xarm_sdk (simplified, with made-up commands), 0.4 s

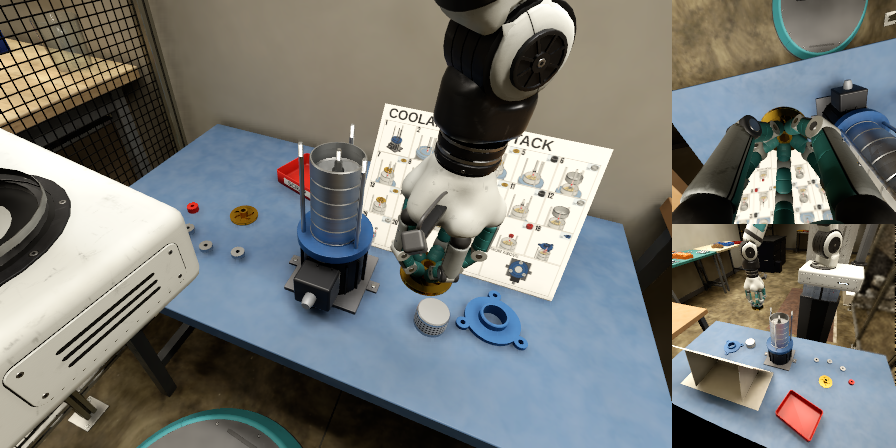R 349 -275 253, 0 1 -100, 86 50 1, 12, tips 0 -14 146, 14 -5 146, 8 13 146, -8 11 146, -12 -4 146. Base. Camera 34 -304 584, 66 33 -68, 48 -88 3
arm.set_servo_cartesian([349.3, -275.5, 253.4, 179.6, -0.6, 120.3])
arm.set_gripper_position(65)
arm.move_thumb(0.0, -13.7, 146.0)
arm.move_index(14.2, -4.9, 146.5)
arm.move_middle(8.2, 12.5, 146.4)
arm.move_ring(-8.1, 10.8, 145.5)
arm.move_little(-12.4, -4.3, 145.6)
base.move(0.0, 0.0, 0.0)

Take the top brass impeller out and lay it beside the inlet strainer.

arm.set_servo_cartesian([348.7, -277.2, 151.5, 179.9, -0.2, 120.3])
arm.set_gripper_position(0)
arm.move_thumb(0.0, 0.0, 137.2)
arm.move_index(-6.8, 3.1, 132.5)
arm.move_middle(-2.8, -6.4, 132.4)
arm.move_ring(3.6, -3.9, 133.0)
arm.move_little(5.2, 1.6, 133.7)
base.move(-0.1, -0.2, 0.0)
